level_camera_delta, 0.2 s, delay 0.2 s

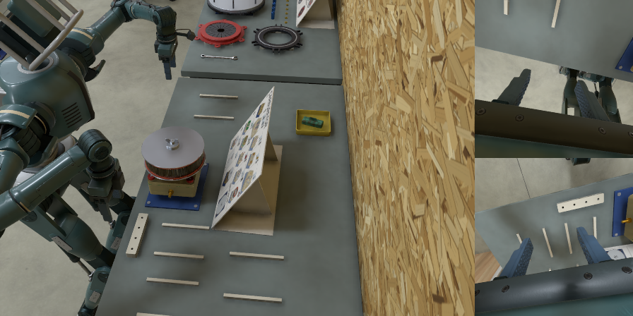R -338 949 835, 0 100 0, 11 0 99, 70. L -254 968 1501, 0 100 0, -10 0 -100, 70. Base. Camera 2019, -1 68 73, 100 1 0

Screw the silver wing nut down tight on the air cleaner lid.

done
